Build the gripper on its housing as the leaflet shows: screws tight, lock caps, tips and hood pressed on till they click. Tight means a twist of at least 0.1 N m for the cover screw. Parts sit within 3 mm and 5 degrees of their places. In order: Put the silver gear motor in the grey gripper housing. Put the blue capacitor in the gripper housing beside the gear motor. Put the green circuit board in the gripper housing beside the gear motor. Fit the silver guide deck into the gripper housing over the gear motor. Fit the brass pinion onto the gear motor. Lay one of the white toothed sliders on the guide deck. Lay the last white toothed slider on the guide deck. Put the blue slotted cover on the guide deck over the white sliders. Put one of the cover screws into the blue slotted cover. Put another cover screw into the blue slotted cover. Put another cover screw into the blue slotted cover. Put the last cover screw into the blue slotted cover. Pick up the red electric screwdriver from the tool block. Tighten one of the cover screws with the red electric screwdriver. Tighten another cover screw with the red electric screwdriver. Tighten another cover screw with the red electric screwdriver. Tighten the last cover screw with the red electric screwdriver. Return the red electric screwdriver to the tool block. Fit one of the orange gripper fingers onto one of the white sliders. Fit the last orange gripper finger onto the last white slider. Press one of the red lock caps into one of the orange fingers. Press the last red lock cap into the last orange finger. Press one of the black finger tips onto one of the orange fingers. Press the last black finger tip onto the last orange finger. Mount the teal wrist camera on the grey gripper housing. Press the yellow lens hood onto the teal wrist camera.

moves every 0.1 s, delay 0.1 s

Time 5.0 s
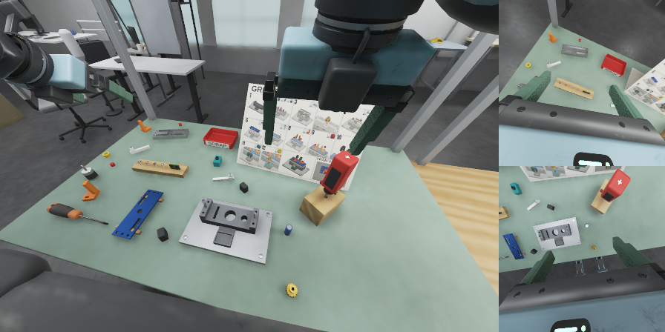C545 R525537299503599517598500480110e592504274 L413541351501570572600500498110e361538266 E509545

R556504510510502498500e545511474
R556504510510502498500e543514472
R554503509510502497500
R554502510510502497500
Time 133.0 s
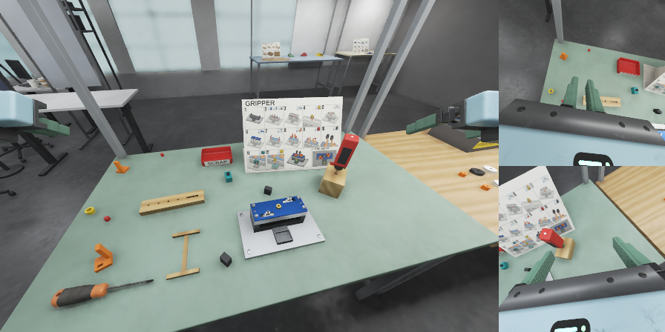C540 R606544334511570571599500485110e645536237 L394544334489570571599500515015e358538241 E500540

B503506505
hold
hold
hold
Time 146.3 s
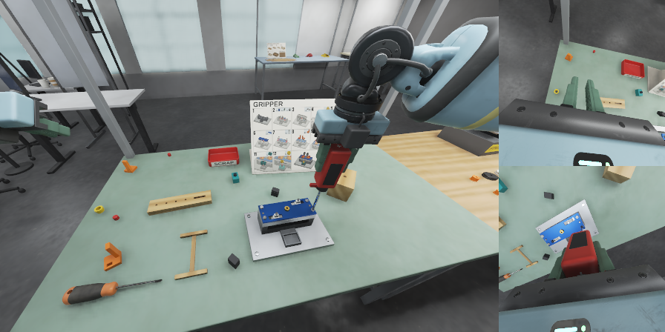C540 R546561322500600501600500495042e610523283 L394544334489570571599500515015e357539241 E500540

hold
hold
hold
hold
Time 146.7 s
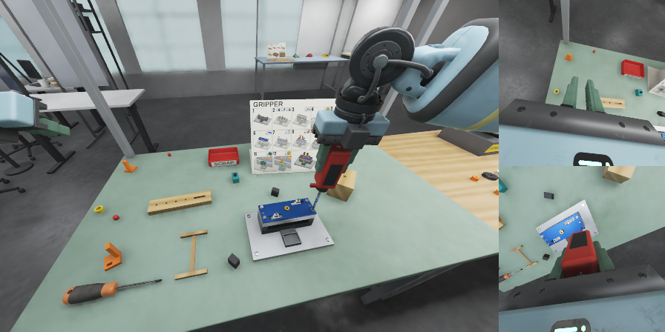C540 R546562322500600501600500495042e611523283 L394544334489570571599500515015e357539241 E500540

R500510500
hold
hold
hold
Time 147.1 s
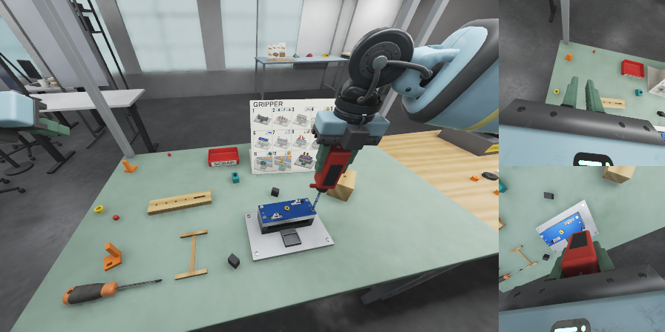C540 R546562322500600501600500495042e611523283 L394544334489570571599500515015e357539241 E500540

R500511500
hold
hold
hold
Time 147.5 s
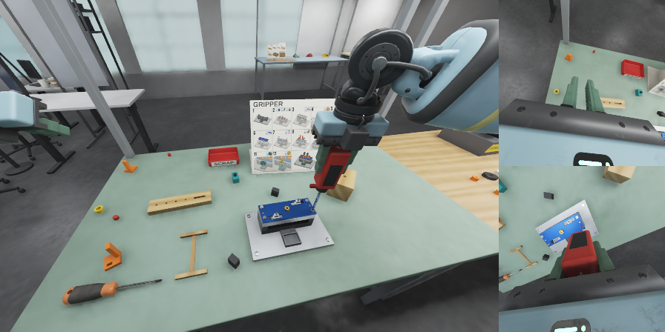C540 R546562322500600501600500495042e610523283 L394544334489570571599500515015e357539241 E500540

hold
hold
hold
hold
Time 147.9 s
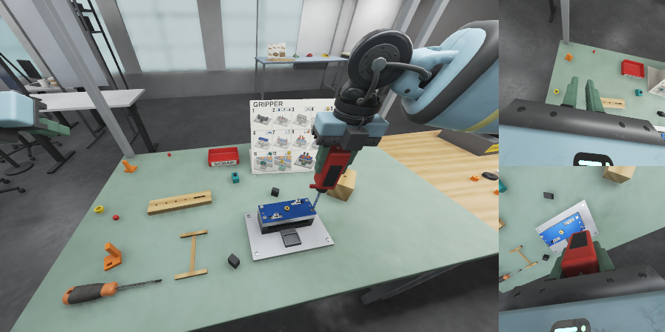C540 R546562322500600501600500495042e610523283 L394544334489570571599500515015e357539241 E500540

hold
hold
hold
R501504501
R501500501
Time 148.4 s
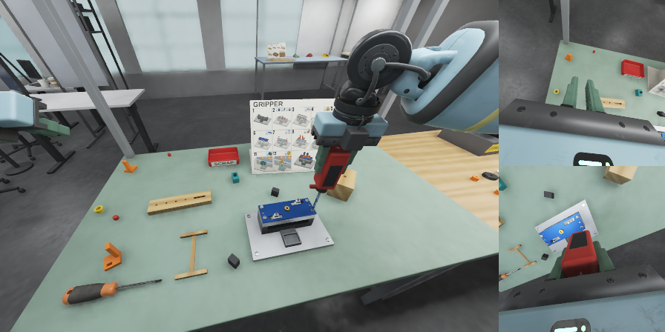C540 R546562322501600501600500497042e610523283 L394544334489570571599500515015e357539241 E500540

R501499501499500501500
R501497500499499501500
R500492499500499500500
R499486498
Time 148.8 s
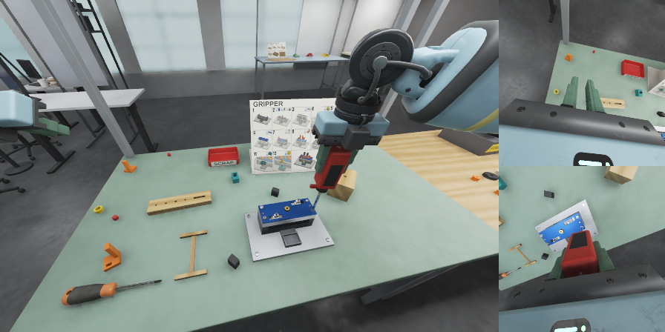C540 R546562322500600500600500497042e611523282 L394544334489570571599500515015e356539241 E500540

R494480497e493486500
R486478496
R470484494500501500500
R457493492
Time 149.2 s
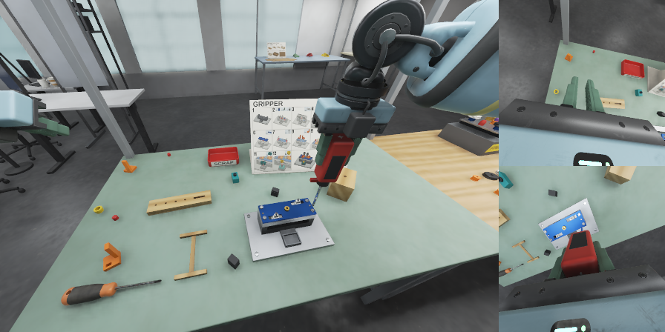C540 R543554320500600500600500498042e608519283 L394544334489570571599500515015e356539241 E500540

R451499491500501500500
R451500490e465491513
R454502490500501501500e466492511
R459504492500502501500e468496510
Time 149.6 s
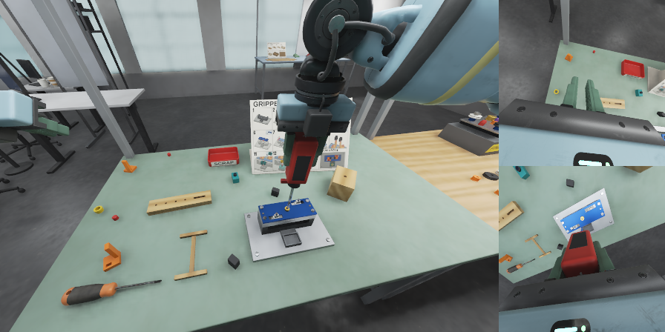C540 R523553316500600500600500496042e593515289 L394544334489570571599500515015e357539241 E500540

R474509496e480501507
R489514499e493505504
R498510500
hold
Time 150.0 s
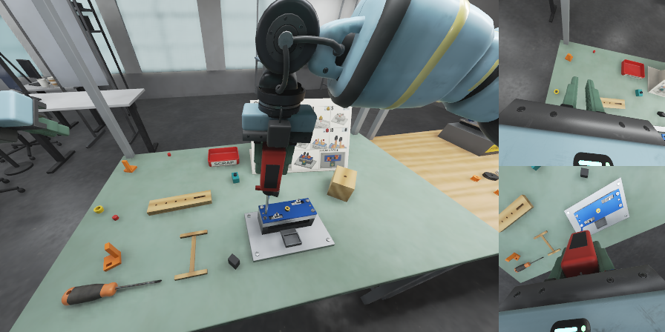C540 R511557314499600500600501494042e584515292 L394544334489570571599500515015e357539241 E500540

hold
hold
R499500500
R499501501500500499500
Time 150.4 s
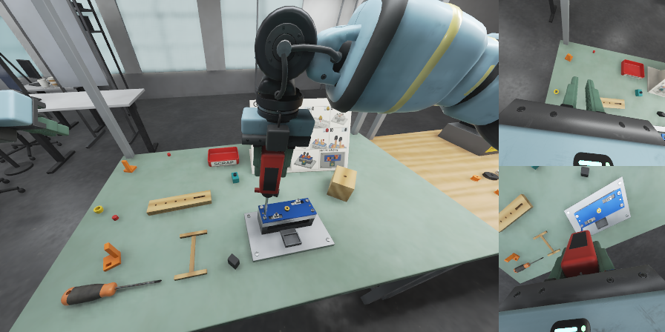C540 R511558314499600500600501495042e584515292 L394544334489570571599500515015e357539241 E500540

R500503501
R500505501
R500507500
R500507500
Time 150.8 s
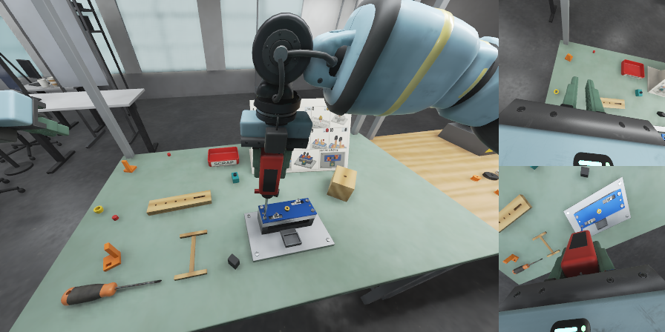C540 R510560315500600500600500495042e584516293 L394544334489570571599500515015e357539241 E500540

R500507500
R500508500
R500509500
hold
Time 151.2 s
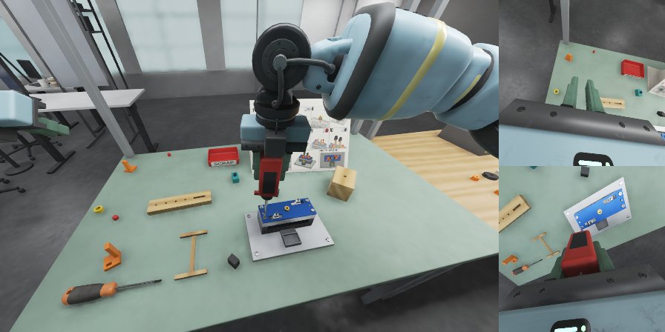C540 R510561315500600501600500495042e584517293 L394544334489570571599500515015e356539241 E500540

R500510500
hold
hold
hold
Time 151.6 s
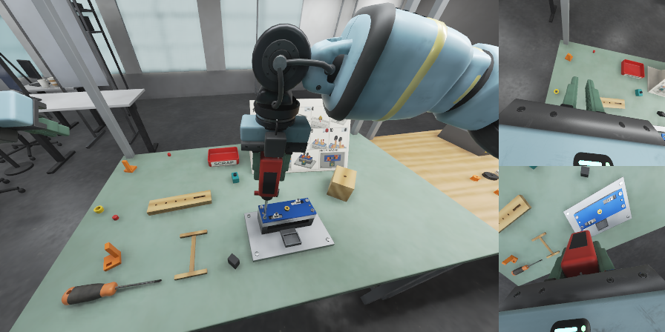C540 R510561315500600501600500495042e584517293 L394544334489570571599500515015e356539241 E500540

R500510500
hold
R500510501
hold
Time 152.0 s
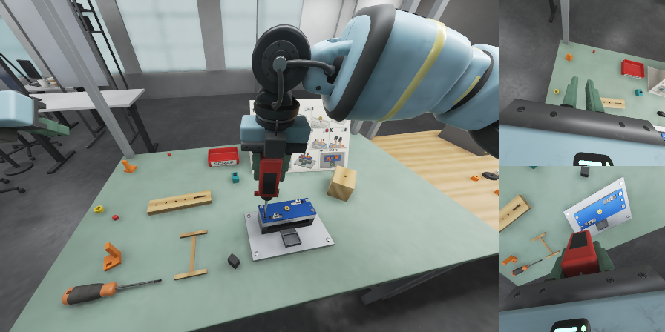C540 R510561315500600501600500495042e584517293 L394544334489570571599500515015e356539241 E500540

R500510500
R500510500
R500510500
hold
